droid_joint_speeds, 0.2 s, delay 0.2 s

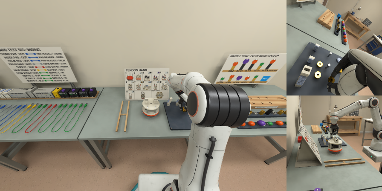R joints 4 17 100 -64 87 88, 575 -169 44, 0 0 -100, -23 -97 0, 8, tips 22 44 176, 22 84 178, 9 62 96, -14 57 86, -30 58 77. Torso joints 358. Base. Camera 28 157 620, 78 1 -62, 1 -100 0

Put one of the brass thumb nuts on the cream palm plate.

[0.00, 0.00, 0.00, 0.00, 0.00, 0.00, 1.00, 0.000, 0.000, 0.000, 0.000, 0.000, 0.000, 0.000, 0.003, -0.006, -0.002, 0.002, -0.005, -0.001, 0.002, -0.005, 0.000, 0.000, 0.000, 0.00]
